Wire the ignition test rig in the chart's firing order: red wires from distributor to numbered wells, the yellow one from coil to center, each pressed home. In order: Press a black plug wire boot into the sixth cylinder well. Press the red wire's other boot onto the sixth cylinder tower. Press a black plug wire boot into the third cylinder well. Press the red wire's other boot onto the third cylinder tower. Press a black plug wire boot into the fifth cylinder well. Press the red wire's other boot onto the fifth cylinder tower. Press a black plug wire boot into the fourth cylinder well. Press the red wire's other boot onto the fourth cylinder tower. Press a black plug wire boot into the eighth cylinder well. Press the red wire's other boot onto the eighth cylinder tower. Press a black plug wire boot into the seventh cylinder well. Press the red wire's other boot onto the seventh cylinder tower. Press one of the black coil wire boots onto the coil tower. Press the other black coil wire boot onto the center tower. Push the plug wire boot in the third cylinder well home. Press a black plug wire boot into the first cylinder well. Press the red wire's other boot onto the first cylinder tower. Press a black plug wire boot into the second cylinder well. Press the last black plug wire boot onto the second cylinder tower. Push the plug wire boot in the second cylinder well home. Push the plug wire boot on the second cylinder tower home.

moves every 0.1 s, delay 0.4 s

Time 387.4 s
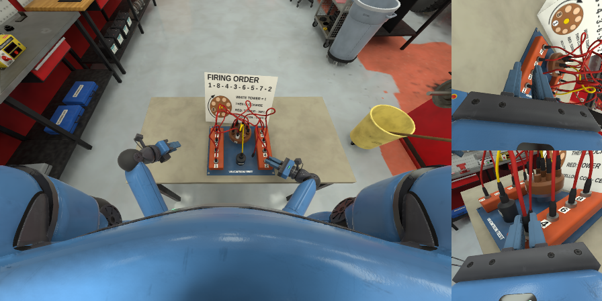C563 R555693332419516557557498582014e550656245 L441661337537571560575439526023e450656236 E500563

hold
hold
hold
R499503500
R498499500
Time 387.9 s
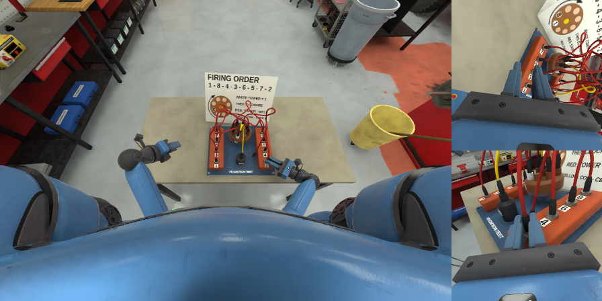C563 R556694332419515557558497582013e551656246 L441661337537571561575439526023e450656236 E500563

hold
R499498499499500500514
R499498499500500500509
hold
hold
hold
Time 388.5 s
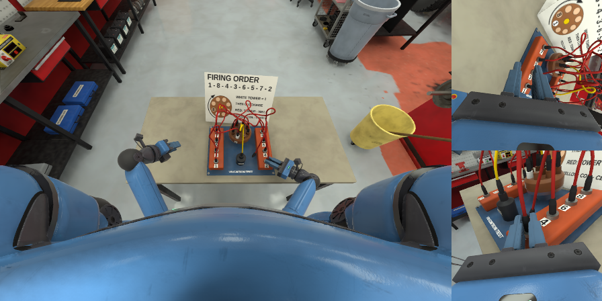C563 R555694332420517557557498582013e550656244 L441661337537571560575439526023e449656235 E500563

hold
R502500500
R509498494
R517495487
R521493484
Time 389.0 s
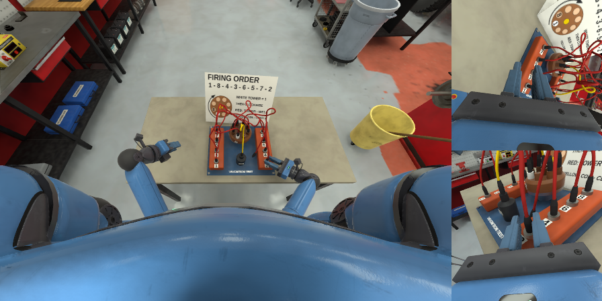C563 R555694332420518557557498582022e550656244 L441661337537571560575439526023e450656236 E500563

R519494485
R511497491
R503499497
hold
hold
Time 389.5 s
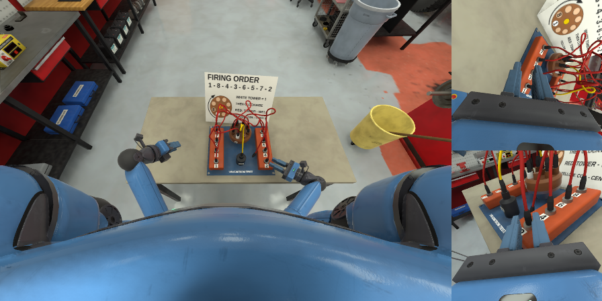C563 R562692327420518557558498582022e550656245 L441661337537571560575439526023e450656236 E500563

hold
R506484505502502502504
R512469512504505505500
R508463526508508508500
R500462538511511511500
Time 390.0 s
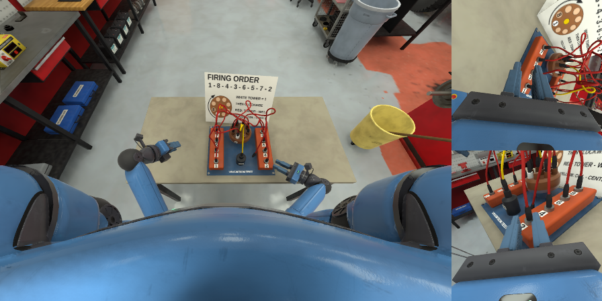C563 R564691325420518557558498582022e550656245 L441661337537571560575439526023e449656235 E500563

R495461541513512513504
R493459538513513514497
R493456531513514515500
R492454524513514516500
R491452517513513516500
